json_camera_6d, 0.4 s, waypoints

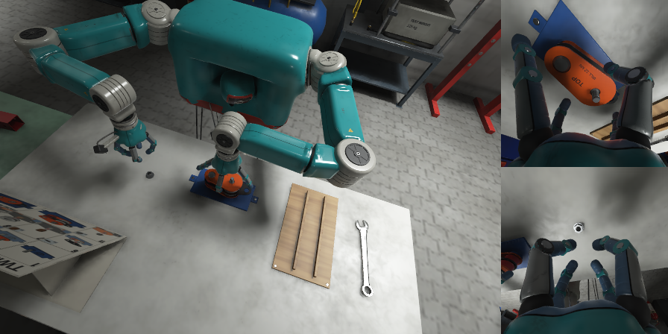R -334 -44 694, -13 55 83, -25 -83 50, 35, tips 0 -25 122, 24 0 122, 0 23 122, -24 0 121. L -79 33 723, -14 56 82, 29 -77 57, 73, tips 0 44 123, 87 0 116, 0 -42 123, -83 0 118. Base. Camera 703, 13 -56 -82
{"right": {"position": [-0.334, -0.044, 0.694], "rotation": [-0.958, 0.142, -0.249, -0.253, -0.826, 0.504], "gripper": 0.035, "thumb": [0.000, -0.025, 0.122], "index": [0.024, 0.000, 0.122], "middle": [0.000, 0.023, 0.122], "ring": [-0.024, 0.000, 0.121]}, "left": {"position": [-0.079, 0.033, 0.723], "rotation": [-0.945, -0.322, 0.055, 0.294, -0.765, 0.573], "gripper": 0.073, "thumb": [0.000, 0.044, 0.123], "index": [0.087, 0.000, 0.116], "middle": [0.000, -0.042, 0.123], "ring": [-0.083, 0.000, 0.118]}, "base": [0.000, 0.000, 0.000]}

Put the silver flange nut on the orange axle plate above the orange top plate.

{"right": {"position": [-0.330, -0.010, 0.729], "rotation": [-0.958, 0.142, -0.248, -0.254, -0.822, 0.510], "gripper": 0.039, "thumb": [0.000, -0.026, 0.123], "index": [0.026, 0.000, 0.123], "middle": [0.000, 0.026, 0.123], "ring": [-0.026, 0.000, 0.123]}, "left": {"position": [-0.062, 0.004, 0.678], "rotation": [-0.988, -0.015, -0.152, -0.073, -0.831, 0.552], "gripper": 0.082, "thumb": [0.000, 0.048, 0.123], "index": [0.094, 0.000, 0.110], "middle": [0.000, -0.048, 0.123], "ring": [-0.095, 0.000, 0.109]}, "base": [0.000, 0.000, 0.000]}
